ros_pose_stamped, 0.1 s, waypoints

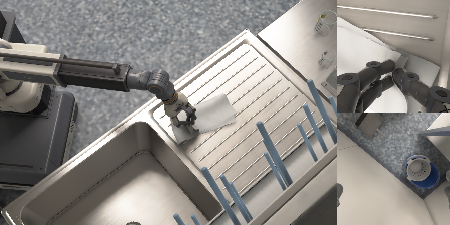R 629 23 1023, 0 0 -100, 0 100 0, 126, tips 0 -75 146, 12 74 147, -12 74 147. L 178 900 959, 16 45 -88, 80 -58 -15, 0, tips 0 8 147, 12 -6 147, -12 -6 148. Camera 808 888 2418, -41 -4 -91, -9 100 0
right_pose: {position: {x: 0.6291, y: 0.0232, z: 1.0229}, orientation: {x: 0.000, y: -1.000, z: 0.001, w: 0.001}}
right_gripper: {position: 0.1261}
right_thumb: {thumb_x: 0.0000, thumb_y: -0.0749, thumb_z: 0.1456}
right_index: {index_x: 0.0115, index_y: 0.0736, index_z: 0.1467}
right_middle: {middle_x: -0.0115, middle_y: 0.0736, middle_z: 0.1467}
left_pose: {position: {x: 0.1783, y: 0.8997, z: 0.9592}, orientation: {x: -0.872, y: -0.425, z: -0.173, w: 0.173}}
left_gripper: {position: 0.0000}
left_thumb: {thumb_x: 0.0000, thumb_y: 0.0079, thumb_z: 0.1468}
left_index: {index_x: 0.0115, index_y: -0.0062, index_z: 0.1473}
left_middle: {middle_x: -0.0115, middle_y: -0.0055, middle_z: 0.1478}

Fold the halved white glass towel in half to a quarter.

right_pose: {position: {x: 0.6290, y: 0.0231, z: 1.0229}, orientation: {x: 0.000, y: -1.000, z: 0.000, w: 0.000}}
left_pose: {position: {x: 0.1844, y: 0.8979, z: 0.9566}, orientation: {x: -0.890, y: -0.380, z: -0.175, w: 0.180}}
left_thumb: {thumb_x: 0.0000, thumb_y: -0.0022, thumb_z: 0.1422}
left_index: {index_x: 0.0115, index_y: 0.0002, index_z: 0.1444}
left_middle: {middle_x: -0.0115, middle_y: 0.0036, middle_z: 0.1438}
